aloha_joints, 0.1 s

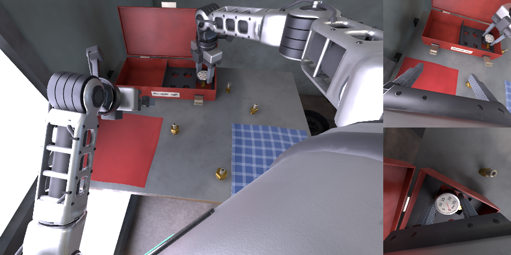R joints 70 42 -83 51 -97 76 -85, 550 -388 38, 0 0 -100, -100 -6 0, 53. L joints 27 -9 -37 100 7 -86 5, 479 -88 136, 51 -40 -77, -61 -79 0, 110. Torso joints 460. Base. Head -33 55. Camera 101 -39 502, 48 -31 -82, -54 -84 0
[0.469, -0.164, -0.653, 1.744, 0.128, -1.509, 0.092, 1.00, 1.229, 0.740, -1.446, 0.884, -1.698, 1.326, -1.491, 0.48, 0.460, 0.000, 0.000, 0.000, -0.576, 0.959]

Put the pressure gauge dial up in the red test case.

[0.469, -0.164, -0.653, 1.744, 0.128, -1.509, 0.092, 1.00, 1.222, 0.731, -1.446, 0.868, -1.698, 1.316, -1.496, 0.42, 0.460, 0.000, 0.000, 0.000, -0.575, 0.959]
